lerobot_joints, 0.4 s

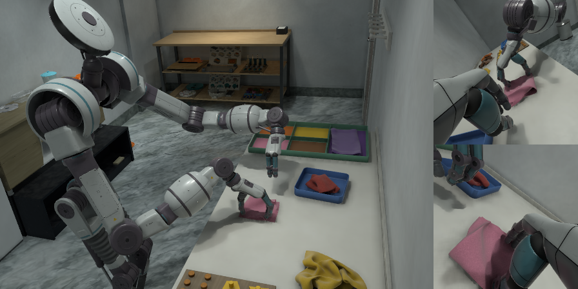R joints 35 12 -40 105 -5 -84 44, 658 16 25, 4 0 -100, 100 -5 4, 80, tips 21 8 153, 30 109 154, 6 108 155. L joints 52 34 -28 79 88 -85 -70, 714 216 98, 0 -18 -98, -3 98 -18, 14, tips 21 -41 153, 30 -75 154, 6 -75 155. Torso joints 530. Base. Camera 842 -1306 1024, -21 87 -45, 98 20 -7
{"right_j1.pos": 35.4, "right_j2.pos": 11.9, "right_j3.pos": -39.7, "right_j4.pos": 104.8, "right_j5.pos": -4.8, "right_j6.pos": -83.7, "right_j7.pos": 43.9, "right_grip.pos": 67, "right_thumb_x.pos": 21.2, "right_thumb_y.pos": 7.5, "right_thumb_z.pos": 153.1, "right_index_x.pos": 29.9, "right_index_y.pos": 108.6, "right_index_z.pos": 154.4, "right_middle_x.pos": 6.1, "right_middle_y.pos": 107.5, "right_middle_z.pos": 154.7, "left_j1.pos": 52.1, "left_j2.pos": 34.4, "left_j3.pos": -28.0, "left_j4.pos": 79.2, "left_j5.pos": 88.5, "left_j6.pos": -84.6, "left_j7.pos": -69.6, "left_grip.pos": 12, "left_thumb_x.pos": 21.0, "left_thumb_y.pos": -40.7, "left_thumb_z.pos": 153.5, "left_index_x.pos": 29.5, "left_index_y.pos": -74.9, "left_index_z.pos": 154.5, "left_middle_x.pos": 5.8, "left_middle_y.pos": -75.5, "left_middle_z.pos": 154.8, "t1.pos": 530.4, "forward.pos": 0.0, "left.pos": 0.0, "turn_left.pos": 0.0}

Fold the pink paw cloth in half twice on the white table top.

{"right_j1.pos": 35.1, "right_j2.pos": 12.2, "right_j3.pos": -39.9, "right_j4.pos": 105.3, "right_j5.pos": -5.8, "right_j6.pos": -82.9, "right_j7.pos": 44.3, "right_grip.pos": 66, "right_thumb_x.pos": 21.2, "right_thumb_y.pos": 8.3, "right_thumb_z.pos": 153.2, "right_index_x.pos": 30.0, "right_index_y.pos": 108.1, "right_index_z.pos": 154.4, "right_middle_x.pos": 6.0, "right_middle_y.pos": 107.0, "right_middle_z.pos": 154.7, "left_j1.pos": 52.2, "left_j2.pos": 34.4, "left_j3.pos": -28.0, "left_j4.pos": 79.2, "left_j5.pos": 88.5, "left_j6.pos": -84.6, "left_j7.pos": -69.6, "left_grip.pos": 12, "left_thumb_x.pos": 21.1, "left_thumb_y.pos": -40.7, "left_thumb_z.pos": 153.5, "left_index_x.pos": 29.5, "left_index_y.pos": -74.8, "left_index_z.pos": 154.5, "left_middle_x.pos": 5.8, "left_middle_y.pos": -75.5, "left_middle_z.pos": 154.8, "t1.pos": 530.4, "forward.pos": 0.1, "left.pos": -0.1, "turn_left.pos": 0.0}
